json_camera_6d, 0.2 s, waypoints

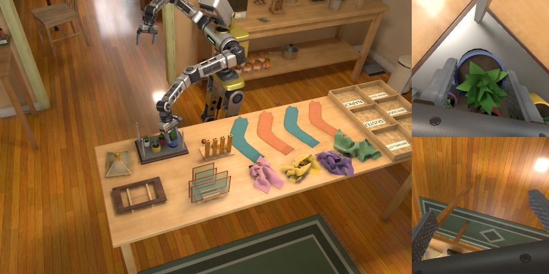R -391 -612 2247, -24 82 52, 72 -21 66, 110. L -186 7 1961, 20 83 53, -64 52 -57, 55. Base. Camera 1449, 3 -72 -69
{"right": {"position": [-0.391, -0.612, 2.247], "rotation": [-0.652, -0.533, 0.540, 0.719, -0.206, 0.664], "gripper": 0.110}, "left": {"position": [-0.186, 0.007, 1.961], "rotation": [0.744, 0.226, -0.628, -0.638, 0.517, -0.570], "gripper": 0.055}, "base": [0.000, 0.000, 0.000]}

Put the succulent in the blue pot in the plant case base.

{"right": {"position": [-0.391, -0.612, 2.247], "rotation": [-0.652, -0.533, 0.539, 0.719, -0.206, 0.664], "gripper": 0.110}, "left": {"position": [-0.186, 0.012, 1.965], "rotation": [0.745, 0.225, -0.628, -0.638, 0.517, -0.570], "gripper": 0.045}, "base": [0.000, 0.000, 0.000]}
